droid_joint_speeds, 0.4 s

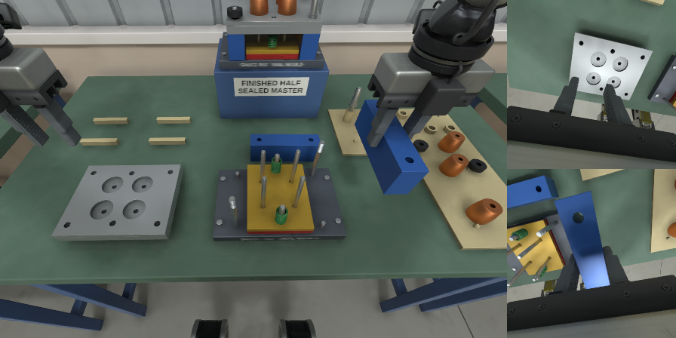R joints 110 55 -100 118 -77 91 62, 378 -210 164, 0 0 -100, 1 -100 0, 36. L joints 132 68 -123 118 -74 89 45, 370 299 173, 0 0 -100, 0 -100 0, 39. Torso joints 381. Base. Head 0 52. Camera 116 0 419, 62 0 -79, 0 -100 0

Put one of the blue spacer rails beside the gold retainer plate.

[-0.02, -0.53, 0.11, 0.02, 0.09, -0.09, 0.55, 0.77, 0.00, 0.00, 0.00, 0.00, 0.00, 0.00, 0.00, 0.64, -0.001, 0.000, 0.000, 0.000, 0.00, 0.00]
